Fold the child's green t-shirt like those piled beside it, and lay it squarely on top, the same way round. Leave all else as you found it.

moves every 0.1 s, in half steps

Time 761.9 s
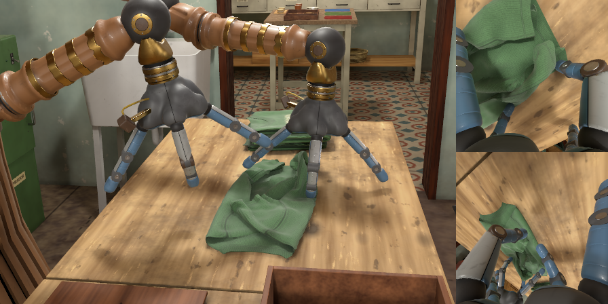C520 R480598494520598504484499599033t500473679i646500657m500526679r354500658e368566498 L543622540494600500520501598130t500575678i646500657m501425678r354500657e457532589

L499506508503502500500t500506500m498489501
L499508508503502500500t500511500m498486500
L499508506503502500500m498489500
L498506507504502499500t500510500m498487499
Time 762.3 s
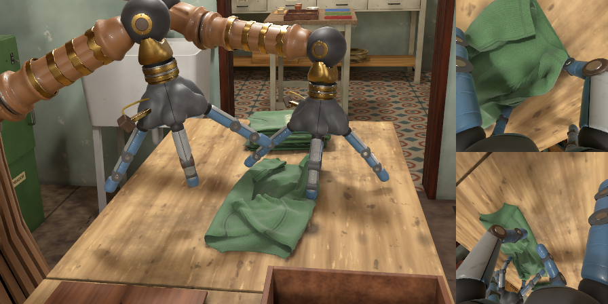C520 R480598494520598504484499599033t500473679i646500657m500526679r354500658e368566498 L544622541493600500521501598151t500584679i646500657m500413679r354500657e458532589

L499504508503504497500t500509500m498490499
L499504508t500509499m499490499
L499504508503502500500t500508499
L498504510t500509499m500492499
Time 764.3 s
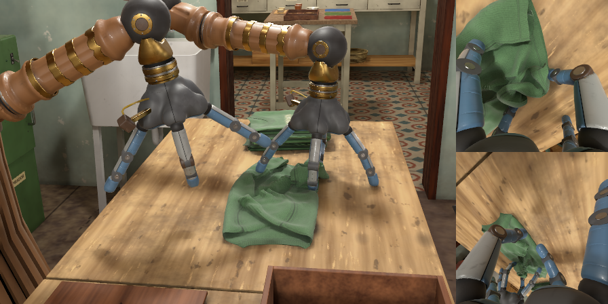C520 R480598493520598504484499599033t500473679i646500657m500526679r354500658e368565498 L545622543494600501525501597081t500550678i625500672m501449677r374500672e458532590

Li510500494r490500494
Li508500494r491500494
Lt500504501i506500495m499495502
Lt500520503i507500495m499480503r493500495
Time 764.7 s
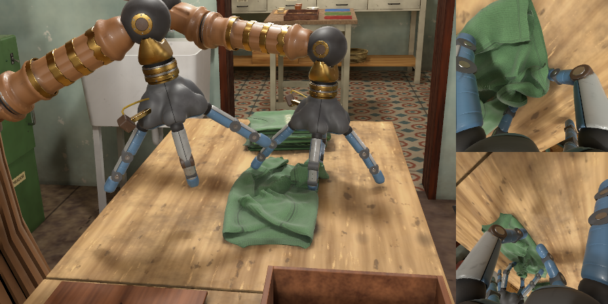C520 R480598493520598504484499599033t500473679i646500657m500526679r354500658e368565498 L545622543494600501525501597081t500550678i635500666m501449677r364500666e458532591

Lt500535501i509500493m499463502r492500493
Lt500536500i507500494m499460501r493500494
Lt500530497m499464498
Lt500520497i505500496m499473497r497500497
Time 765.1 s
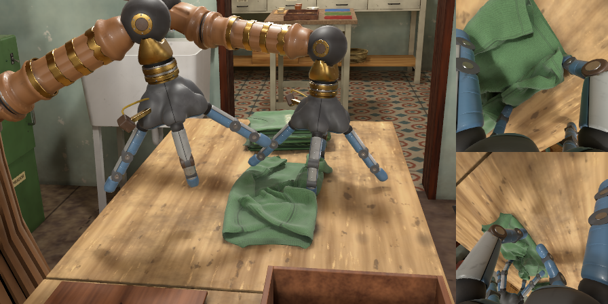C520 R480598494520598504484499599033t500473679i646500657m500526679r354500658e368566498 L545622544494600500525501597159t500590679i642500661m500412679r358500661e458532591

Lt500513497i503500497m499482497r495500496
Li504500496m500488497
Li501500499
Li501500499m500497499
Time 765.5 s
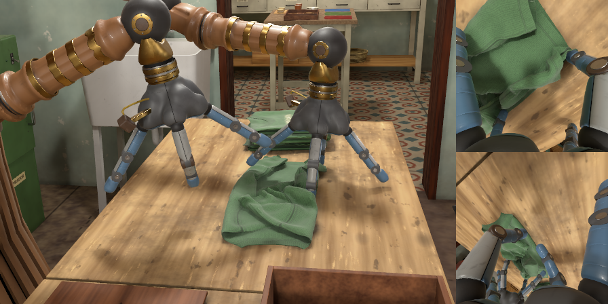C520 R480598493520598504484499599033t500473679i646500657m500526679r354500658e368566498 L545622543494600501525501597183t500600677i646500658m500397677r356500659e458532590

L497494503t500508499m500495500
L497482503t500507499m500496500
L497468503t500506500m500495500
L496456501t500497502m500503502
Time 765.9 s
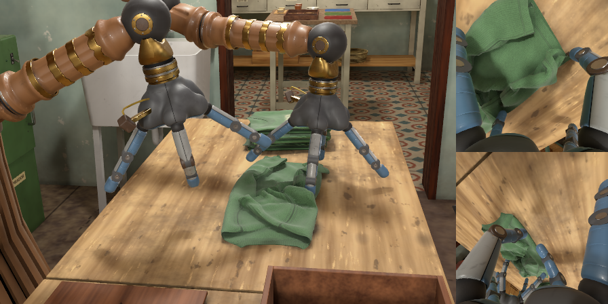C520 R480598493520598504484499599033t500473679i646500657m500526679r354500658e368566498 L545620544494600501524500597194t500607676i646500658m500393677r356500659e457533591

L496448501t500494502m500506502
L498446501m500507502
L497452503500500500500t500495501m500507501r498500498
L491460502499500496500m500506500
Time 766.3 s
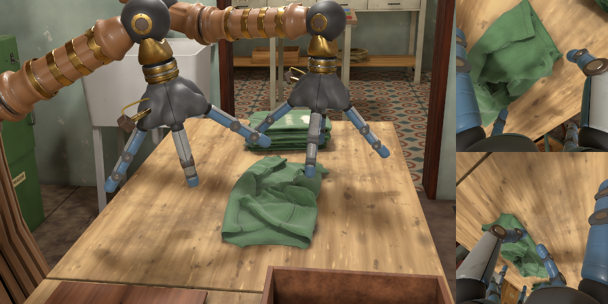C520 R480598493520598504484499599033t500473679i646500657m500526679r354500658e368565498 L545608543495600501525500597181t500601678i646500657m500399679r356500659e456535593

L484466503498498491500t500493500m500510500
L478466502498498488500t500491500m500505500r498500498
L478464502497500487500t500492500m500508500
L480468504497500490500t500493500m500505500
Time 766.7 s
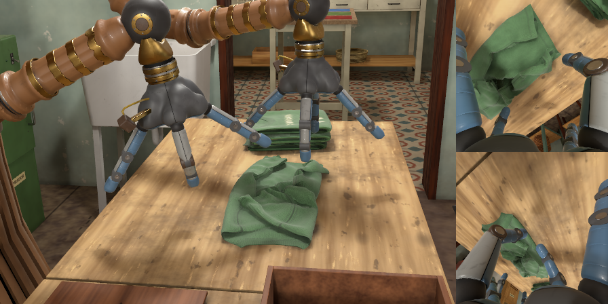C520 R480598493520598504484499599033t500473679i646500657m500526679r354500658e368566498 L542601543502600500524500597165t500592679i646500657m500407679r356500660e449542597

L485478504498498494500t500494500m500505500
L493490504t500502500
Lt500498501i497500503m500513501r499500499
Lt500502500i501500500m500502500r497500497
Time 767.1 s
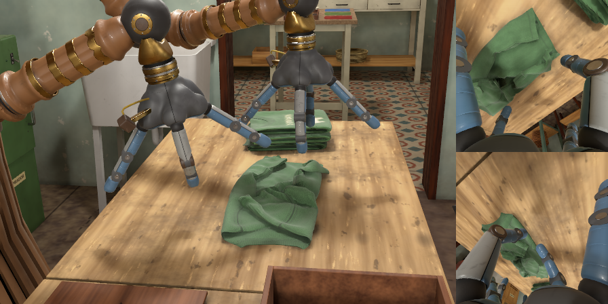C520 R480598493520598504484499599033t500473679i646500657m500526679r354500658e368566498 L540597544507600498523500597153t500588679i645500658m500415679r357500660e446544598

Lt500498500m500502500r497500497
R511498501501502502500t500499500m500502500 L503498503t500490500i498500502m500512500r499500499
R536500499503506503500 L509498505501502502500t500495500i500500499m500504500r496500497
R553500498504508505500t500497500m500503500 L515502509501504504500t500493500i501500499m500507500
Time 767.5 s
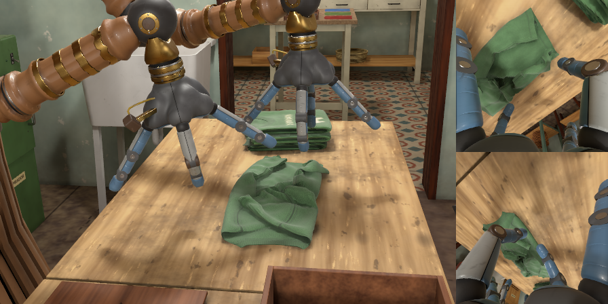C520 R483598493520598504486498599035t500473679i646500657m500527679r354500658e373566497 L540597544506600499523500597138t500581679i644500659m500424679r358500662e448543598

R557500497507506505500t500498500 L517504512501504504500t500492500m500508500
R554498500505506503500t500497500m500503500 L517506512500504503500t500491500m500511500
R548496499504508505500 L515502509500504503500t500492500m500512500
R546496499504508505500t500498500m500502500 L512502508t500492500m500512500
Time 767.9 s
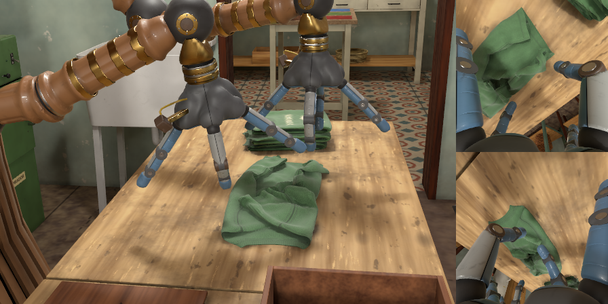C520 R496598493515599507492494600041t500469679i646500657m500530679r354500658e387565495 L545599546502600499527500596117t500571679i644500659m500434679r354500658e452539597

R547500497505508503500 L515506509501502502500t500489500m500512500
R546502496505508503500t500498500m500502500 L515508509501504504500t500488500m500513500
R545502494505506503500 L512508508501504504500t500488500m500513500
R543504496505506503500t500497500m500503500 L511510507500502503500t500487500m500513500
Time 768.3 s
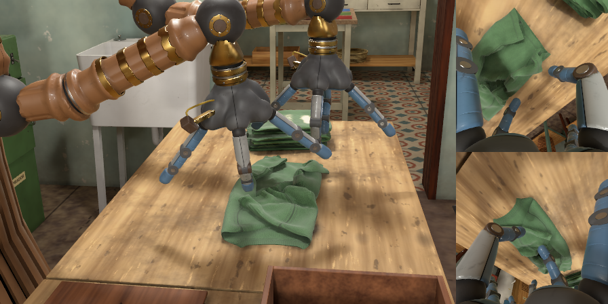C520 R506599492513599510498490599045t500468679i646500657m500532679r354500658e400564493 L548600548500600500529500596091t500559679i644500659m500448679r354500657e456536597

R540504498504508505500 L511512507501502502500t500487499m500513499
R537502498504508505500t500497500m500503500 L511512507503504503500t500487499m500514499
R537498498505506503500 L509510508501504504500t500487500m500513500
R536498496505508503500t500498500m500503500 L508512506500504503500t500489500m500512500
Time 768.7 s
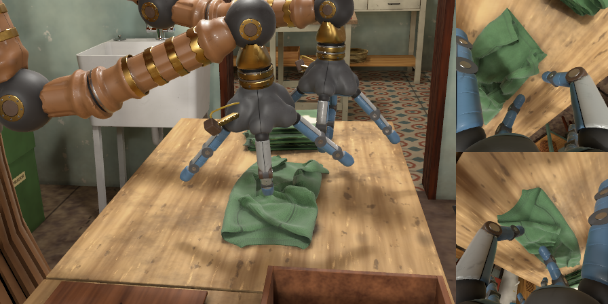C520 R516600491509599514504486599052t500464679i646500657m500535679r354500658e410561491 L551604549496600501531500595054t500540679i644500659m500466679r354500657e460532595

R534502498505508503500 L507512505500504503500t500488500m500505500
R533506496505508503500t500498500m500503500 L507514505t500488500m500506500
R535510495505508503500 L508516504t500488500m500506500
R536516496507508502500t500497500m500502500 L511520504t500489500
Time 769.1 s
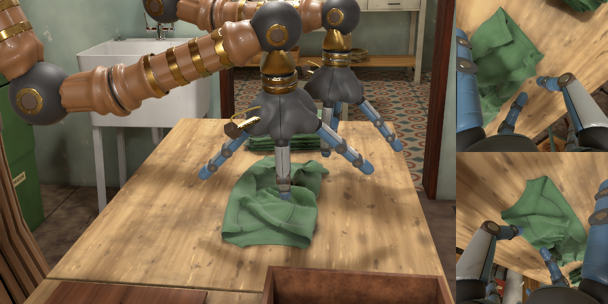C520 R524602490506598518511482598057t500462679i646500657m500538679r354500658e419558490 L553608550494600501533501594031t500525679i644500659m500474679r354500657e463529594

R534522498508508504500t500498500 L508526504t500495500m500506500
R532526497508508504500t500497500m500503500 L505528503t500496500m500506500
R526528497508508504500 L504524505t500499500m500504499
R520528499507508502500t500497500m500503500 L501524507t500492496i500500499m500510494r503500503
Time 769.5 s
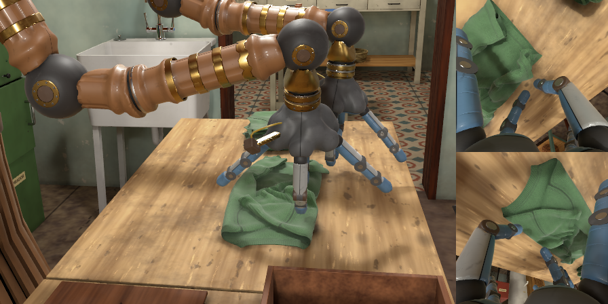C520 R531608489503597524518476595062t500459679i646500657m500541679r354500658e426554488 L556614550494600501533501594017t500518679i644500659m500481679r354500657e465525593

R516526500507508502500 L495524507t500499500i502500498m500502500r500499500
R510526502504508502500t500497500m500503500 L491520508i504500496r500500499
R503524503 L486516509i503500497
R499522506t500497500m500504500 L482510510500500500500t500502500i505500496m500498500r496500497
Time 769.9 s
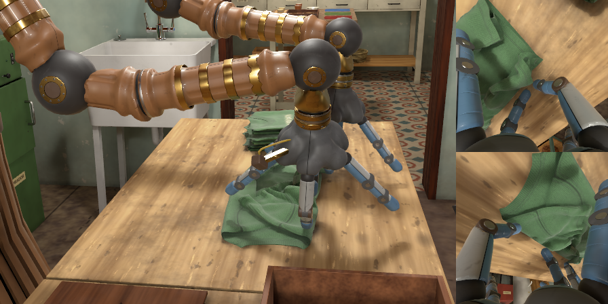C520 R534615489503596527523473593069t500456679i646500657m500544679r354500658e429553488 L554619551495600501533501594014t500517679i642500661m500483679r358500661e464527593

R499522506 L479500512501500502500t500502500r497500497
R499518506500500500500t500496500m500504500 L477492513r496500496
R499512506 L475490513501500504500r499500499
R497508503t500494500m500504500 L472490513t500501500m500499500
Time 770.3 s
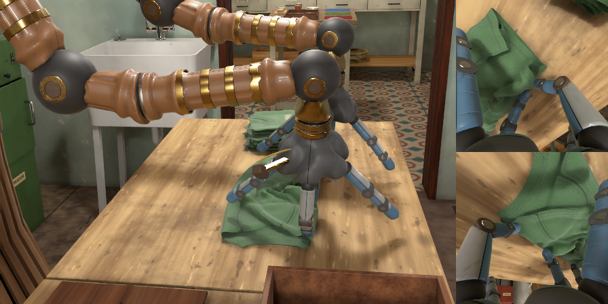C520 R535618490503596527523473593074t500454678i646500657m500547679r354500658e429553488 L550619553494600502533500594017t500519679i645500659m500482678r355500658e460532596

R496506501t500494501 L470492511500500503500i502500498
R495504497t500491501m500504500 L469496513500500503500t500502500m500498500
R491504492t500489502 L471496516t500501500
R488504489t500487502m500504500 L470496517t500501500
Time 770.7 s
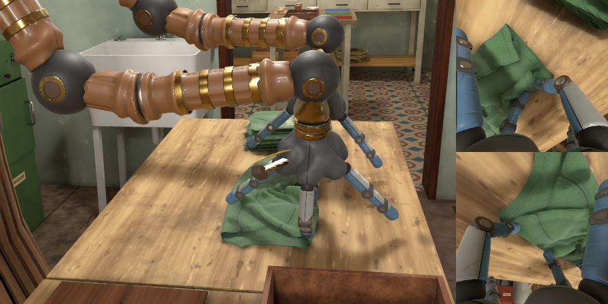C520 R534619490503596527523473594080t500452677i646500657m500552679r354500658e429553488 L544617556492600502533501594020t500520679i644500659m500480678r354500658e455538599

R486504486t500487503 L470496514t500501500
R484504484t500485503m500504500 L469498515m500499500
R483504486t500485503 L469498515t500501500
R483506486t500483502m500504500 L470498514t500501500m500498500
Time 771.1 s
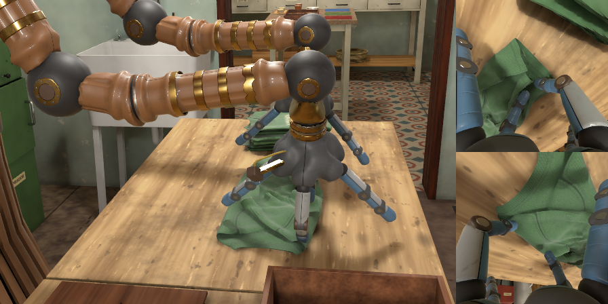C520 R532618486503596526523474594091t500445678i646500657m500556679r354500658e427554487 L537617560492600502533501594022t500521679i644500659m500479678r354500658e448544603

R484508487503500500500t500484502 L472498513
R484506490t500483502m500504500 L472496513t500501500
R486506493t500484502 L470494514t500501500
R491502495t500483501m500504500 L469492513t500502500m500499500
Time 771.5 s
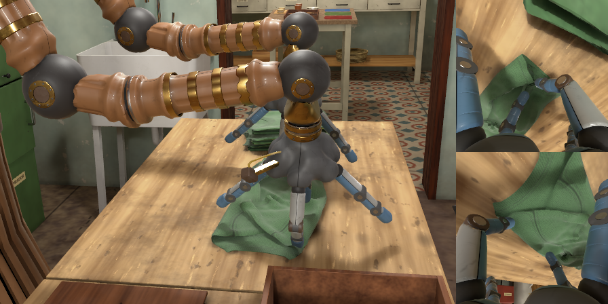C520 R530618484503596526523474594102t500438679i646500657m500560679r354500658e425555487 L531616563492600502533501594025t500522679i644500659m500478678r354500658e442548605

R493492498t500484501 L473490512502500499500
R494480499t500486500m500504500 L475486510500500497500t500502500m500498500
R496468501 L475476510499500496500
R495460504499500498500t500499500 L476470509498500494500t500502500m500497500
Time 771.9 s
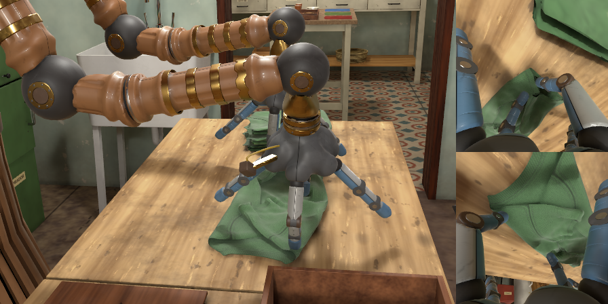C520 R529614484503596527523473594122t500422679i646500657m500564679r354500658e425555487 L526613565494600501533500594028t500524679i644500659m500476678r354500658e435553608

R494460508492502499500t500509500 L479468507498500491500
R492464512486504499500t500512500 L484464506498500491500t500502500
R490464516483504498500t500510500 L487462503498500491500
R488464517483502498500 L490458503498500491500t500502500m500498500
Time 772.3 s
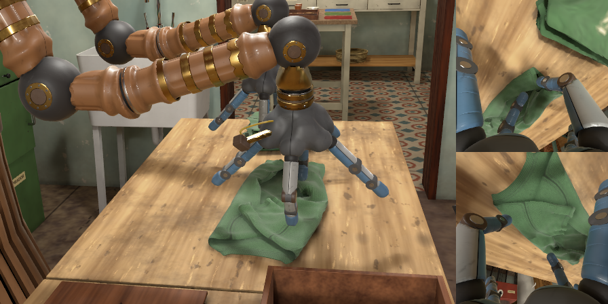C520 R528605486505598518525482595112t500433679i646500657m500564679r354500658e423556489 L522605566502600500533500594033t500527679i644500659m500474678r354500658e428556609

R488462517484502500500 L490456503498500491500
R489470515489502499500 L491464502499500493500
R492486506494502499500 L494482502
hold
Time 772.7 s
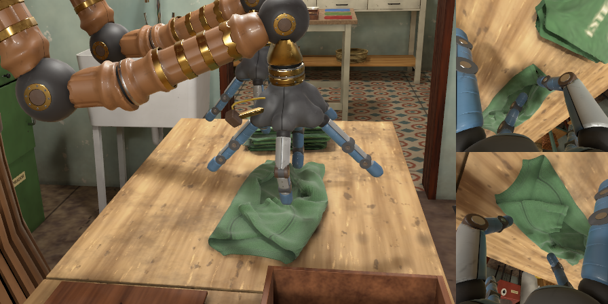C520 R526600488506599509526489596110t500435679i646500657m500565679r354500658e421557491 L521598566507600499533499594036t500528679i644500659m500472678r354500658e425557610

R500500500 L500500500
hold
hold
R499498514m500499500 L495492509499500498500m500499500
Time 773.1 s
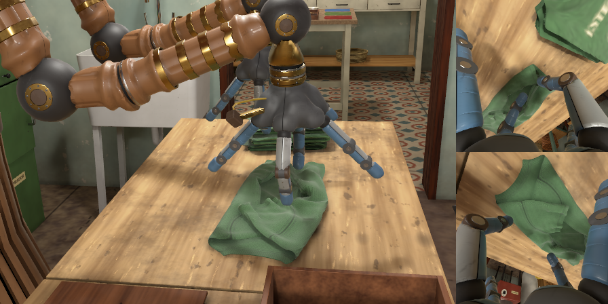C520 R526600488506599509526490596110t500435679i646500657m500564679r354500658e421557490 L521598566506600499533499594036t500528679i644500659m500472678r354500658e426557610

R500496526t500505499i499500501m500493499r501500501 L492488519497500497500t500502500m500498500
R500494531497498500500t500503500i499500500m500498500r500500499 L494484528
R500492534t500505499m500494499r501500500 L497480531497500500500t500503500m500497500
R499492540497500500500t500513498i497500502m500483497r503500502 L497480531496498498500
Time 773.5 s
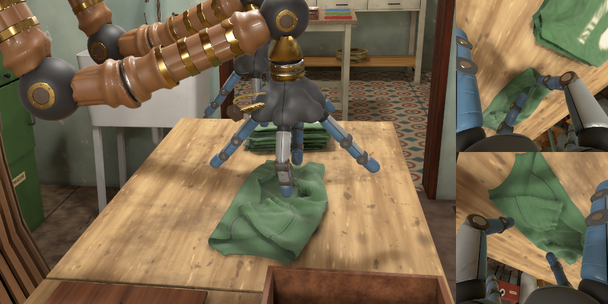C520 R527599494506600508526491596102t500439679i642500661m500560679r357500661e422557492 L521595571508600497533500594040t500530679i644500659m500470678r354500658e424558611

R500492541497500500500t500504500i504500497m500496500r497500497 L497480531497498497500t500502500m500497500
R501492546497498500500t500503500i505500495m500496500r495500495 L495480535497498497500
R504490549497498500500t500500501i507500494m500503502r493500494 L494480536497498497500t500503500m500497500
R503492547497500500500t500502500i504500496m500497500 L495480538497500497500
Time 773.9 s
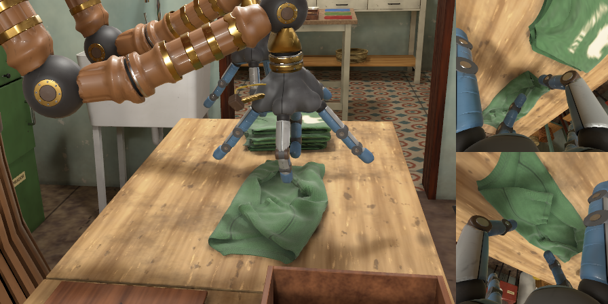C520 R527598503506600506525493597088t500445678i641500662m500553678r360500663e423556495 L520591577510599495532502595045t500532679i644500659m500468678r354500658e421559614

R501494548497500500500t500501501i504500496m500500501 L497478541497500497500t500503500m500497500
R501496551497500500500t500502500m500496500 L496478542496498498500t500503500m500497500
R502496553497498500500t500510498i496500503m500486497r501500501 L497480544495498497500t500503500m500497500
R502496553497498500500t500504500i501500499m500497500r498500498 L500480544496498495500t500503500m500496500
